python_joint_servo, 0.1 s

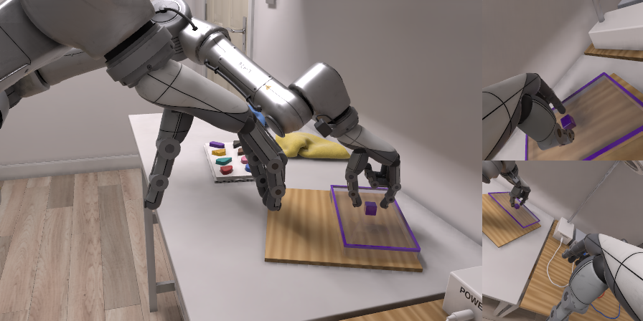R joints 61 92 -23 137 89 -90 63, 504 -329 1022, 0 0 -100, 100 0 0, 104, tips 9 -10 133, 25 112 135, 7 113 135, -11 113 131. L joints 108 25 -109 70 84 -43 64, 823 -46 857, 3 0 -100, -97 22 -3, 18, tips 15 -26 135, 16 -75 136, 7 -47 80, -11 -43 71. Torso joints 509. Base. Camera 469 -774 1235, 14 92 -37, 99 -14 2
right.servo_j([1.064, 1.605, -0.397, 2.385, 1.557, -1.563, 1.097])
right.gripper.move(0.104)
right.move_thumb(0.009, -0.010, 0.133)
right.move_index(0.025, 0.112, 0.135)
right.move_middle(0.007, 0.113, 0.135)
right.move_ring(-0.011, 0.113, 0.131)
left.servo_j([1.886, 0.433, -1.898, 1.215, 1.475, -0.754, 1.125])
left.gripper.move(0.018)
left.move_thumb(0.015, -0.026, 0.135)
left.move_index(0.016, -0.075, 0.136)
left.move_middle(0.007, -0.047, 0.080)
left.move_ring(-0.011, -0.043, 0.071)
torso.move(0.509)
base.move(0.000, 0.000, 0.000)

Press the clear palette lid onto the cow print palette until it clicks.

left.servo_j([1.877, 0.433, -1.907, 1.225, 1.443, -0.740, 1.165])
left.move_thumb(0.014, -0.027, 0.134)
left.move_index(0.016, -0.074, 0.135)
